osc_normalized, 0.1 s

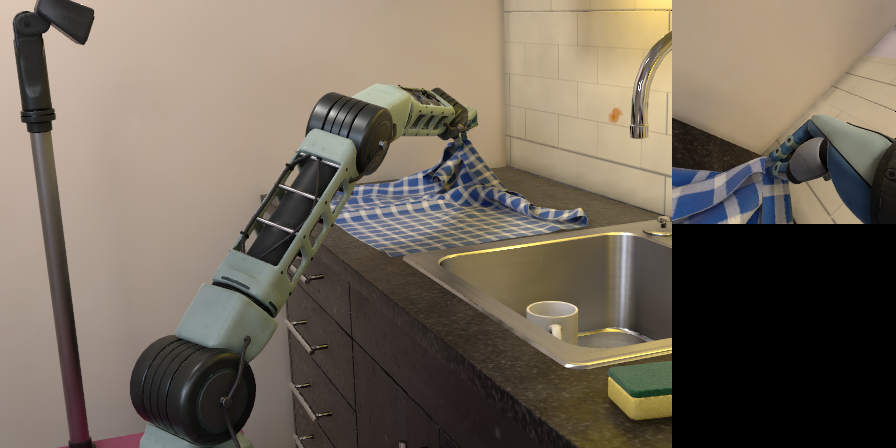R 968 579 1019, 42 47 -78, 44 65 62, 0, tips 13 29 106, 21 40 105, 6 43 106, -8 36 47, -18 35 43. Camera 119 -1284 1328, 28 93 -23, 95 -30 -6

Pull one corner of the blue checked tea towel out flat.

[0.058, 0.084, -0.054, 0.064, -0.017, -0.073, 1.00, 0.000, 0.000, 0.000, 0.000, 0.000, 0.000, 0.000, 0.000, 0.000, 0.000, 0.000, 0.000, 0.000, 0.000, 0.000]
